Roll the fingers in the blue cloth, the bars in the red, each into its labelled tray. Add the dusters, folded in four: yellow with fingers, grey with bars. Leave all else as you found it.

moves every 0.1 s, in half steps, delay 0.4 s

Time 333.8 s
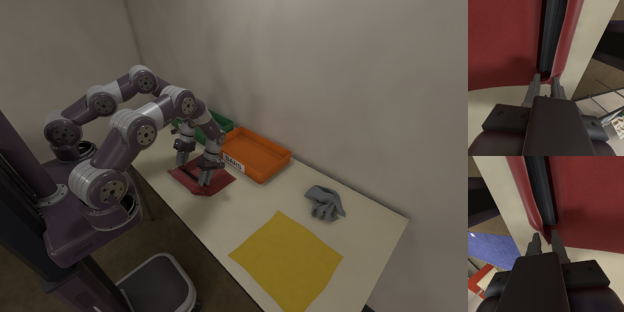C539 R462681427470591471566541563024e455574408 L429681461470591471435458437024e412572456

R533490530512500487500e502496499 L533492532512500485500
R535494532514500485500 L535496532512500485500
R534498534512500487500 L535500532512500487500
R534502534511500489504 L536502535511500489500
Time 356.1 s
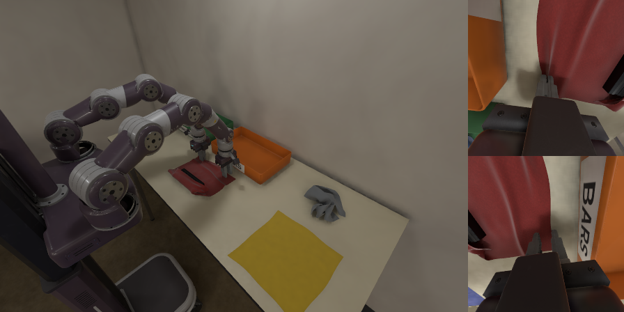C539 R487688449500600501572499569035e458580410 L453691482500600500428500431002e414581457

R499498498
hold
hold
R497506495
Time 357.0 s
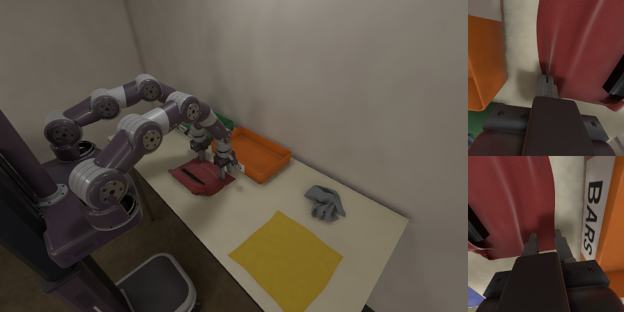C539 R486689448501600501572498569036e458579410 L453691482500600500428500431002e414581457

hold
hold
R499504498500500500494
hold
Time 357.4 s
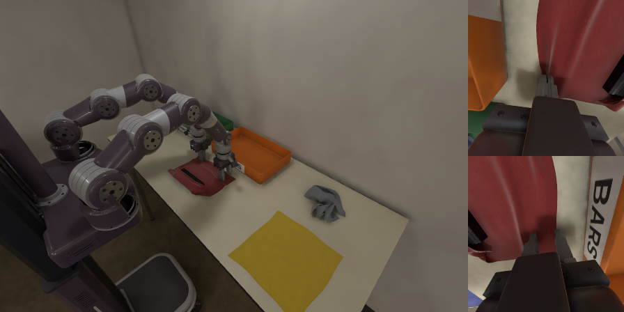C539 R485691448501600501572499569036e458581410 L453691482500600500428500431002e414581457

hold
hold
R499502498500500500494
R497502495
R497502495502500501495
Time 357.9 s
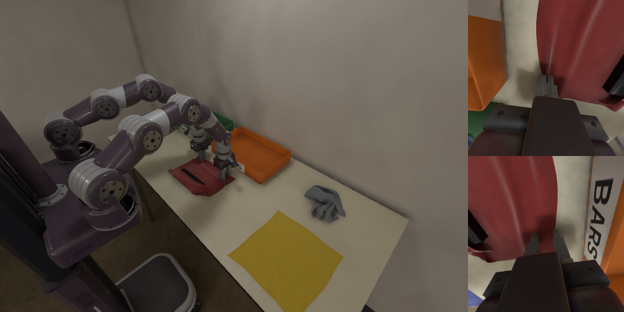C539 R485691448501600501572499569030e458581410 L453691482500600500428500431002e414581457

R495502495
R495502495500500500494
R495502495
R495502495501500498496
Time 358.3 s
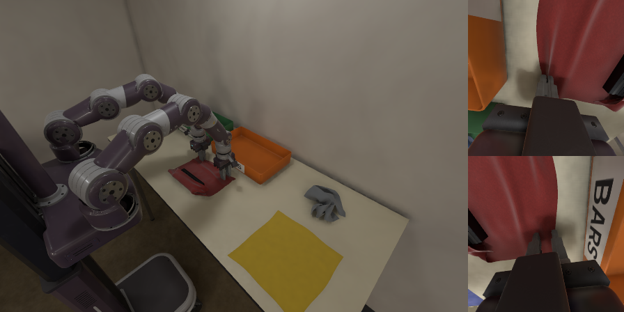C539 R485691448501600501572499569019e458581410 L453691482500600500428500431002e414581457

hold
R495502497
hold
R495502497499500502497
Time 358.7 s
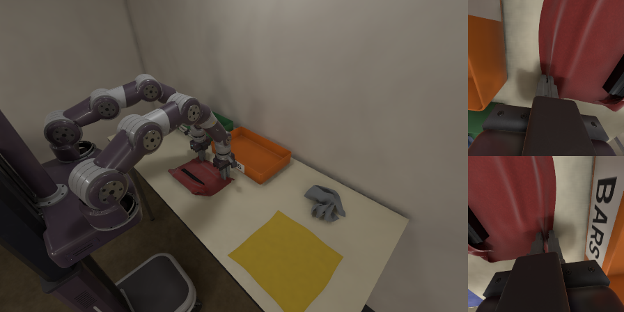C539 R485691447501600501572499569008e458580410 L453691482500600500428500431002e414581457

R497502495
R497502495500500500504
hold
hold
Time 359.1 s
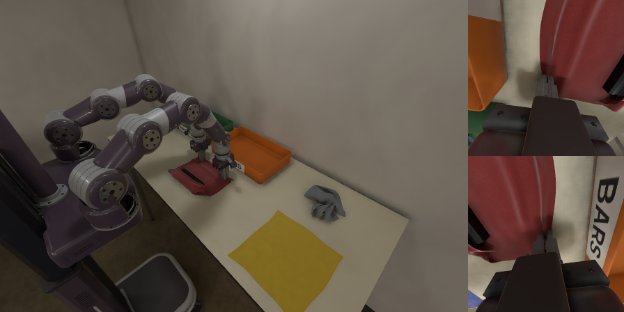C539 R484691447501600501572498569008e458580410 L453691482500600500428500431002e414581457

hold
R497502497500502500495
hold
hold
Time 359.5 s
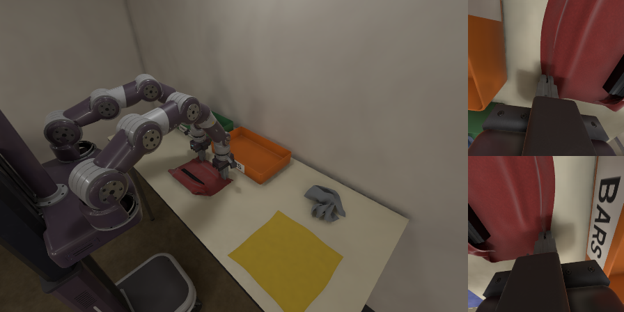C539 R484691447501600501572498569002e458580410 L453691482500600500428500431002e414581457

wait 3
R495492497 L497490497
R493482494 L495480495
R495480495 L495480495
R497484495 L495486495
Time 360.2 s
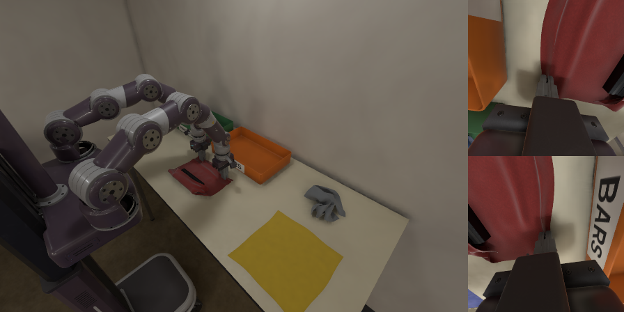C539 R484691447501600502572498569002e458580410 L453691482500600500428500431002e414581457

L497492497
hold
hold
hold
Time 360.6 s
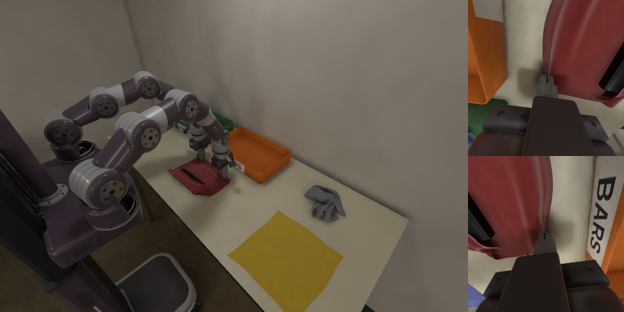C539 R483688446501600501572498569002e457577409 L452688481500600500428500431002e414578457

hold
hold
hold
L499498498
hold
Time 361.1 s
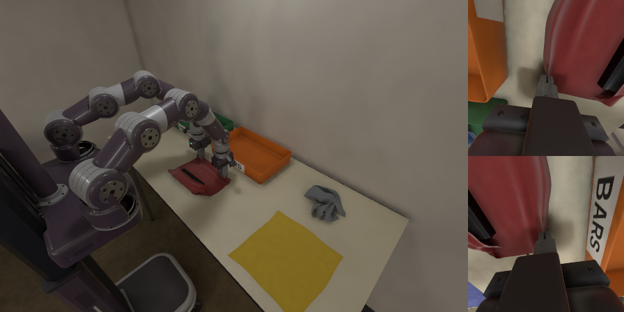C539 R483688446501600501573498569002e457576409 L452688481500600500428500431002e414577457

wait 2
R491480494 L494478492
R484462490498500501500 L487456486
R477452484 L482448483
R477456479 L479452480
R475458477500500500500 L474456474501500498500
R474462474502500499500 L469458471503500497500
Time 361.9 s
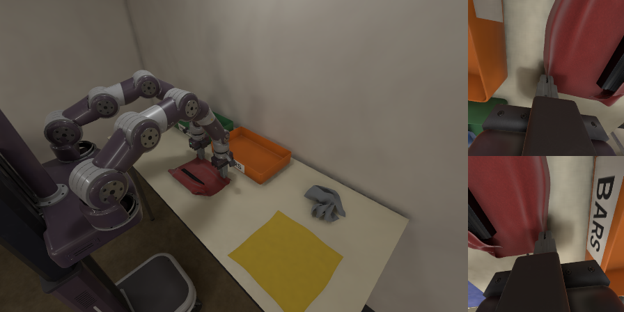C539 R483687445501600501573498569002e457575408 L452686481500600500428500431002e413576456

R469466471503500497500 L463460467505500497500
R465470468503498495500 L460464464505502497500
R464476465505498495500 L459472460505500495500
R464482465505500495500 L460478458505500495500
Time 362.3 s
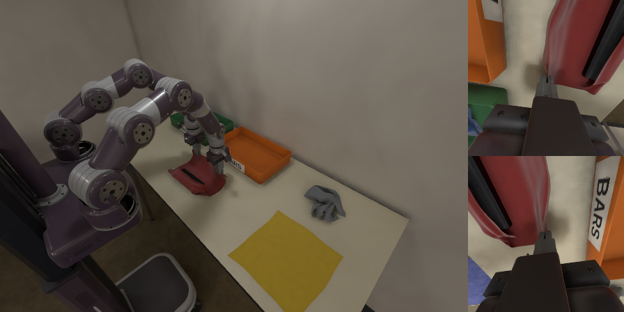C539 R479678442501600501573499569002e454565406 L448676477501600501428501431002e410564453

R462486465506500493500 L458484458505500495500
R462492463506500493500 L457488459506500493500
R464498463506500491500 L457496461506500491500
R466504466509500490500 L459506460508500492500
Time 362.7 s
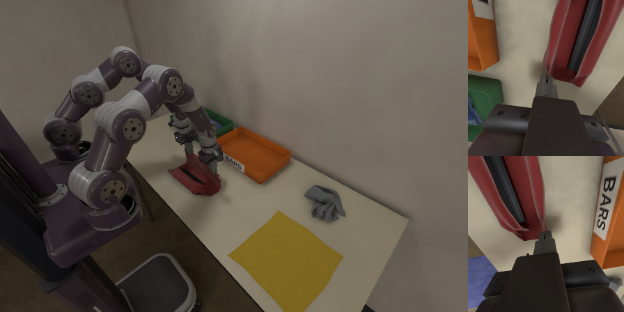C539 R471671435505600505572493569002e448554400 L439669469505600505428508431002e404551446

R467510470508500492500 L464514463508500492500
R466512472508500494500 L468520466506500491500
R468516473508500494500 L465524468506500493500
R469524471506500491500 L465528468508500494500
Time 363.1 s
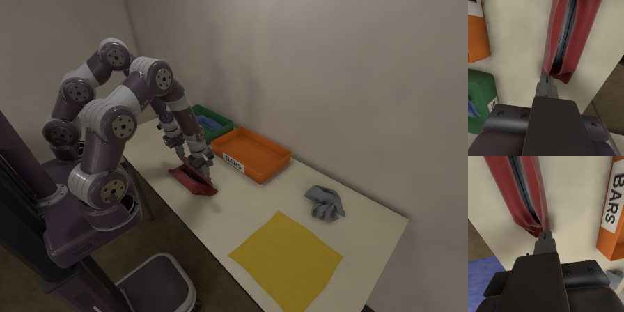C539 R464670427511599510571485569002e442550396 L430667460511599510429515431002e400546441

R472530472506500491500 L467534470508500494500
R476530475506500491500 L469536475506500491500
R481532478506500493500e476528467 L474536481506500493500e453546473
R486530484505502495500 L481534487505500495500
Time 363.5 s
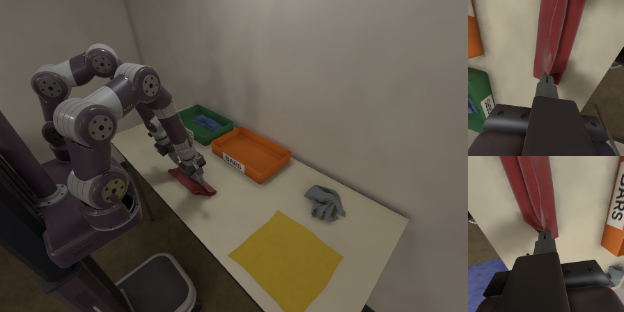C539 R458673423515598516570478568002e436553389 L425671455516598515430522432002e392550435

R490526489503500497500e491524494 L488532492505500497500e498524493
R496522491503500495500e497518503 L489528495505500497500e518514501
R496522491505500495500e501512513 L493526494503500495500e522512504
R493514496e501508511 L499514496e512510501
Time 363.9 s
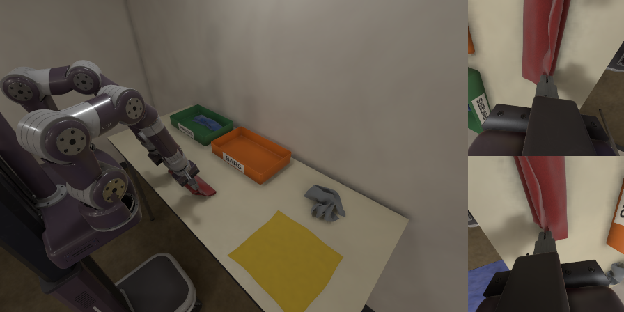C539 R453680417521595521569470566002e428563378 L419679449521595521431530434002e378562426

Re499502504 L499504496e502504499
hold
hold
hold
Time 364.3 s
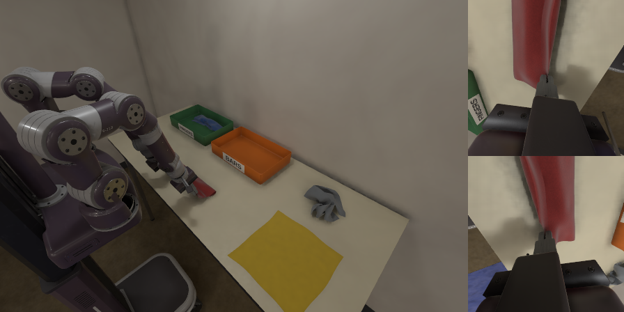C539 R452684416524594523568467565002e428566379 L418684449523594523432533435002e381565427

hold
hold
R497500497501500498514 L499500498501500498515
R495502495500500500510 L495502495501500498510e499500498
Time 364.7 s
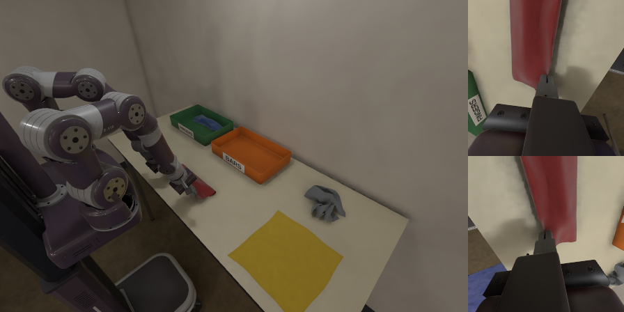C539 R452685416524594524568466565002e428566380 L418685448524594524432534435002e381565427

R491500494 L494500492e502498499
R492498492500500500504 L494496492e504494499
R492496492 L492494492500500500504
R490494489500500500508 L490492491500500500508
R485488486499500502500 L485488486499500502500
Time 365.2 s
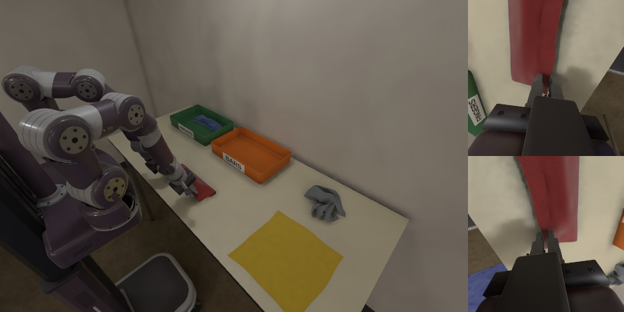C539 R451685415524594523568466565012e427566379 L417685447525594524432534435012e381566426

R480484482497500503510 L480484480497500505504
R480478482497500505500 L480480480495500505500
R484474483494500507500 L485476486494500507509
R498470485492500508500 L496472491492500508500
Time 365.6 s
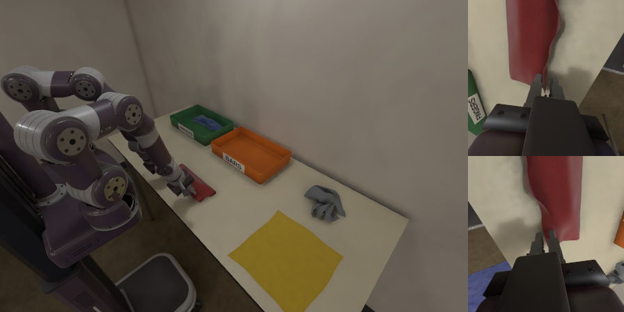C539 R449684414524594523568466565020e426565378 L416684446525594524432534435020e381564426

R512468487489500511504 L508468494489500511509
R530464489486500513500 L519462499488500513500
R540462488486500513500 L527460501488500515508
R539470488489500511500 L527470501489500511500
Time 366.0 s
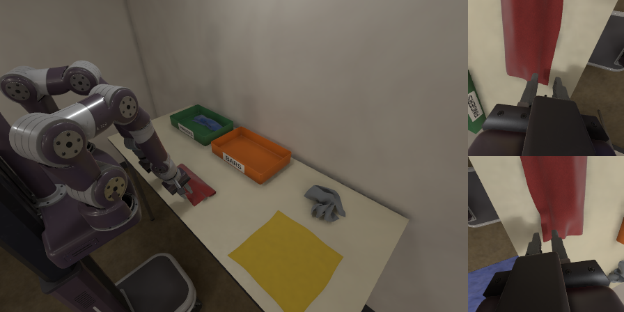C539 R446679410521596521569471566024e425560377 L412680442521596520431529434033e380559425

R530478489492500508500 L522480502492500508500
R523480490492500506500 L520482501494500507500
R521480491492502506505 L515486500494500507500
R514490493
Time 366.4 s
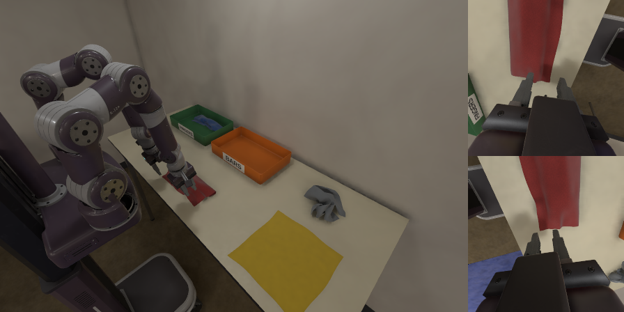C539 R452672408512598512571483568028e434549383 L416672442512599512429517432050e391548429

R507498498498500501497 L502500501
hold
R497498497 Le494502498
R497500497 Le494502500
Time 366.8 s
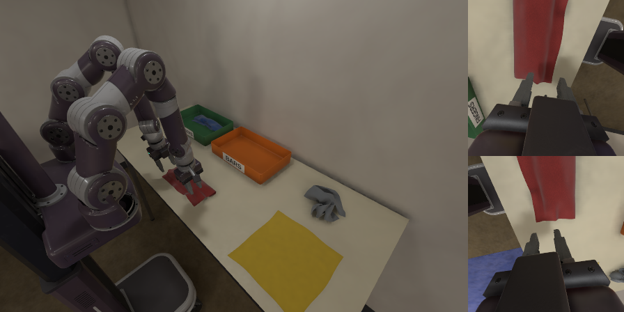C539 R457668406507600507572490569033e443543389 L420669442507599507428510431050e402543433

Le496502501
Le488504497
hold
Le492502498
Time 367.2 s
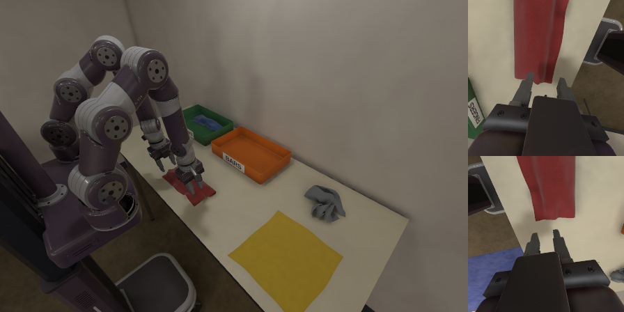C539 R457668406507600507572491569030e445542390 L420669442507599507428510431050e402544433

hold
hold
hold
hold
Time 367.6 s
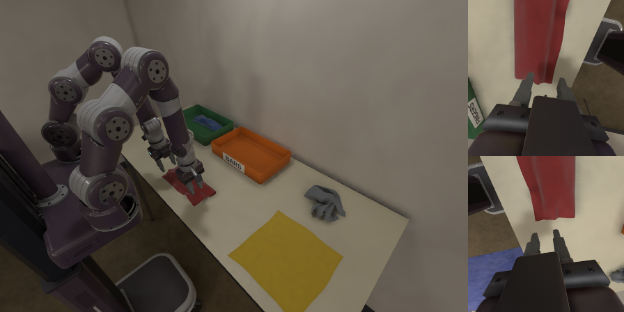C539 R457668406507600507572491569030e445542390 L420669442507599507428510431050e400544433

hold
hold
hold
hold
hold
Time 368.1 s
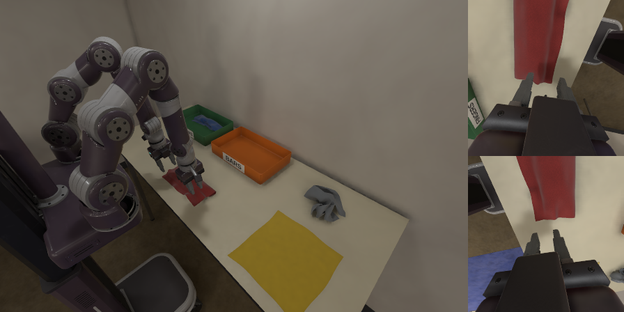C539 R457668406507600507572491569030e445543390 L420669442507599507428510431050e400544433

Re497502495 Le494502498
Re496502493 Le485506496
Re495502495
Re491504487
Re490504485
Re487506480
Re481508472
